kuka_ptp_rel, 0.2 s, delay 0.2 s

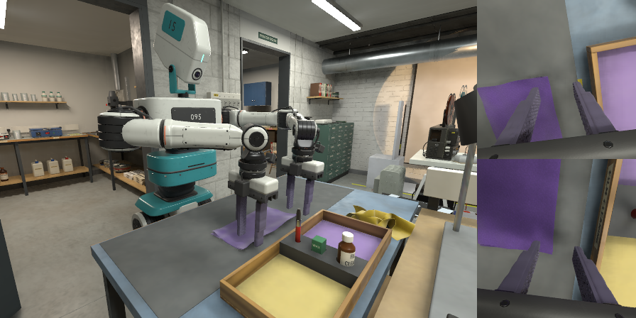R joints 89 23 -93 75 -88 88 -35, 531 -121 47, -5 0 -100, 100 -5 -5, 52. L joints 91 22 -95 74 94 -87 -41, 534 118 48, -5 0 -100, 100 -5 -5, 52. Torso joints 366. Base. Camera 892 -532 364, -68 70 -20, 72 70 -1

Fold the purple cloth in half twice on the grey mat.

R: PTP_REL {A1 0.24, A2 0.28, A3 0.07, A4 0.68, A5 -0.11, A6 0.10, A7 0.63}
L: PTP_REL {A1 0.18, A2 0.07, A3 0.15, A4 0.24, A5 0.00, A6 -0.07, A7 -0.06}
